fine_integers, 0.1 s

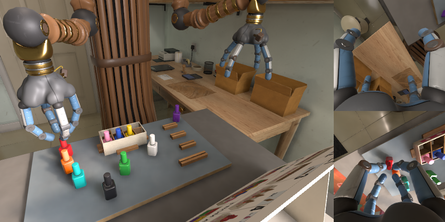R 471 -495 115, 0 0 -100, 99 17 0, 31, tips 0 -25 179, 25 0 179, 0 25 179, -25 0 179. L 599 222 218, 0 -1 -100, 0 -100 1, 195, tips 0 110 179, 110 0 179, 0 -110 179, -110 0 179. Camera 1020 -528 445, -68 54 -49, 61 79 2
47110,-49537,11517,20229,23987,6,3088,0,-2509,17883,2522,3,17865,-14,2539,17906,-2525,21,17879,59862,22161,21767,31358,-17,51,19540,0,10976,17882,10984,0,17878,-1,-10985,17878,-10984,2,17878

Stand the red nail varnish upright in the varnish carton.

47048,-49502,10714,20226,23992,5,3104,0,-2468,17884,2536,4,17862,-14,2552,17903,-2567,22,17888,59875,22149,21767,31357,-15,50,19540,0,10976,17882,10984,0,17878,-1,-10985,17878,-10984,2,17878
